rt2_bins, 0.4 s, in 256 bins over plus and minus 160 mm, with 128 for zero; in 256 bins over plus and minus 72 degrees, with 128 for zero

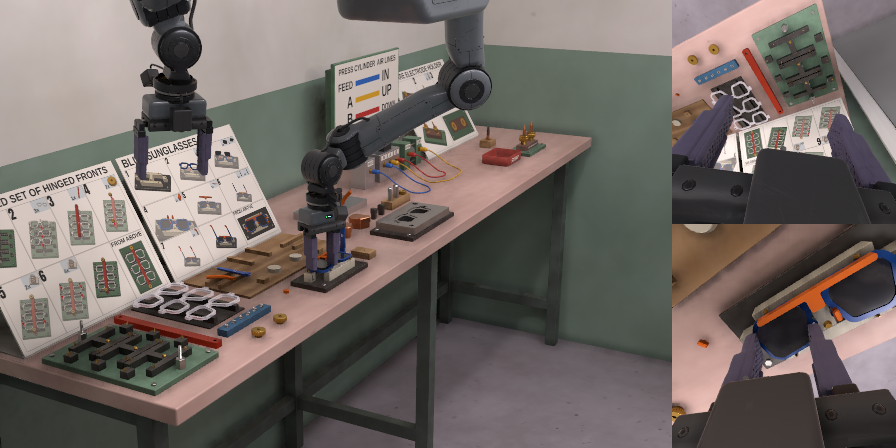R 278 -118 45, 1 1 -100, -34 -94 -1, 46. L 249 384 366, 14 -3 -99, 53 84 5, 94. Base. Camera -836 1622 776, 50 -81 -30, -85 -52 -1

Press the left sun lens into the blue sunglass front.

0 128 128 130 128 128 128 116 128 128 128 128 128 128 0 128 128 128
